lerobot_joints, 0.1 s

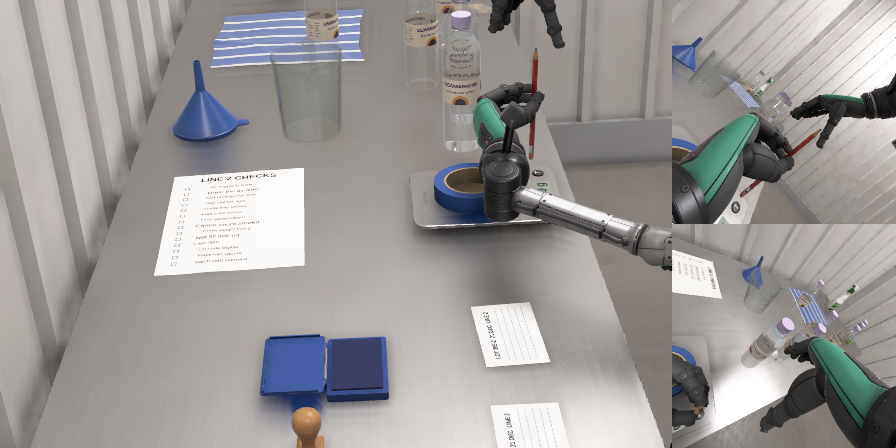R joints 105 12 -99 102 -116 82 -86, 450 88 208, 0 0 -100, 100 0 0, 96, tips 15 -12 123, 21 106 124, 4 106 125, -13 107 122, -28 104 102. L joints -18 17 15 110 118 -61 -7, 377 172 153, 0 -100 5, -99 -1 -17, 2, tips 15 -38 124, 20 -56 125, 4 -54 125, -13 -51 121, -27 -51 109. Torso joints 345. Camera -527 1399 827, 64 -58 -50, -70 -71 -7
{"right_j1.pos": 104.8, "right_j2.pos": 11.6, "right_j3.pos": -99.1, "right_j4.pos": 101.7, "right_j5.pos": -116.5, "right_j6.pos": 82.0, "right_j7.pos": -86.0, "right_grip.pos": 100, "right_thumb_x.pos": 14.9, "right_thumb_y.pos": -12.0, "right_thumb_z.pos": 123.1, "right_index_x.pos": 21.1, "right_index_y.pos": 105.6, "right_index_z.pos": 124.2, "right_middle_x.pos": 3.9, "right_middle_y.pos": 106.2, "right_middle_z.pos": 125.3, "right_ring_x.pos": -12.6, "right_ring_y.pos": 106.7, "right_ring_z.pos": 121.6, "right_little_x.pos": -28.2, "right_little_y.pos": 104.3, "right_little_z.pos": 102.2, "left_j1.pos": -18.2, "left_j2.pos": 16.8, "left_j3.pos": 14.8, "left_j4.pos": 110.3, "left_j5.pos": 118.0, "left_j6.pos": -60.5, "left_j7.pos": -6.5, "left_grip.pos": 3, "left_thumb_x.pos": 15.4, "left_thumb_y.pos": -37.6, "left_thumb_z.pos": 124.1, "left_index_x.pos": 20.5, "left_index_y.pos": -56.0, "left_index_z.pos": 125.2, "left_middle_x.pos": 4.2, "left_middle_y.pos": -54.0, "left_middle_z.pos": 125.3, "left_ring_x.pos": -12.6, "left_ring_y.pos": -51.1, "left_ring_z.pos": 121.4, "left_little_x.pos": -27.1, "left_little_y.pos": -51.2, "left_little_z.pos": 109.5, "t1.pos": 345.3}

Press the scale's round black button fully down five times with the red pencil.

{"right_j1.pos": 104.8, "right_j2.pos": 11.5, "right_j3.pos": -99.1, "right_j4.pos": 101.6, "right_j5.pos": -116.4, "right_j6.pos": 82.0, "right_j7.pos": -86.1, "right_grip.pos": 100, "right_thumb_x.pos": 14.9, "right_thumb_y.pos": -11.9, "right_thumb_z.pos": 123.1, "right_index_x.pos": 21.1, "right_index_y.pos": 105.6, "right_index_z.pos": 124.2, "right_middle_x.pos": 3.9, "right_middle_y.pos": 106.2, "right_middle_z.pos": 125.3, "right_ring_x.pos": -12.6, "right_ring_y.pos": 106.7, "right_ring_z.pos": 121.6, "right_little_x.pos": -28.2, "right_little_y.pos": 104.3, "right_little_z.pos": 102.2, "left_j1.pos": -18.2, "left_j2.pos": 24.4, "left_j3.pos": 20.4, "left_j4.pos": 112.3, "left_j5.pos": 115.9, "left_j6.pos": -60.7, "left_j7.pos": -0.9, "left_grip.pos": 1, "left_thumb_x.pos": 13.9, "left_thumb_y.pos": -50.8, "left_thumb_z.pos": 119.3, "left_index_x.pos": 20.1, "left_index_y.pos": -47.3, "left_index_z.pos": 121.9, "left_middle_x.pos": 3.9, "left_middle_y.pos": -49.9, "left_middle_z.pos": 123.2, "left_ring_x.pos": -12.1, "left_ring_y.pos": -50.1, "left_ring_z.pos": 121.2, "left_little_x.pos": -27.0, "left_little_y.pos": -51.2, "left_little_z.pos": 109.5, "t1.pos": 344.7}
